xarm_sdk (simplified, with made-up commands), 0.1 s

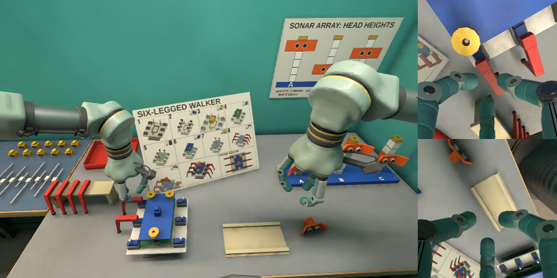R 348 -289 225, 0 0 -100, -34 94 0, 31, tips 0 -23 147, 20 11 147, -20 12 147. L 526 113 110, -4 6 -100, -99 17 5, 26, tips 0 21 146, 18 -10 147, -18 -11 147. Base. Head -13 38. Camera 110 -21 602, 76 -18 -62, -23 -97 0
right.set_servo_cartesian([347.9, -288.7, 224.5, 179.7, 0.0, -160.1])
right.set_gripper_position(183)
right.move_thumb(0.0, -23.1, 146.6)
right.move_index(20.2, 11.5, 146.5)
right.move_middle(-20.4, 11.9, 146.7)
left.set_servo_cartesian([525.8, 113.0, 109.7, 177.3, 2.7, -99.7])
left.set_gripper_position(155)
left.move_thumb(0.0, 21.4, 146.4)
left.move_index(18.0, -10.0, 146.6)
left.move_middle(-17.9, -10.5, 146.7)
base.move(0.0, 0.0, 0.0)
head.move(-13.2, 38.0)

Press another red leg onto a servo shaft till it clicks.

right.set_servo_cartesian([347.9, -288.5, 224.6, 179.7, 0.0, -160.1])
right.move_thumb(0.0, -22.7, 146.2)
right.move_index(20.4, 11.5, 146.5)
right.move_middle(-20.2, 12.0, 146.7)
left.set_servo_cartesian([525.3, 112.7, 110.5, 177.7, 3.3, -99.1])
left.set_gripper_position(124)
left.move_thumb(0.0, 17.4, 146.4)
left.move_index(14.0, -8.0, 146.6)
left.move_middle(-13.9, -8.5, 146.7)
base.move(0.1, -0.1, 0.0)
head.move(-13.3, 38.0)
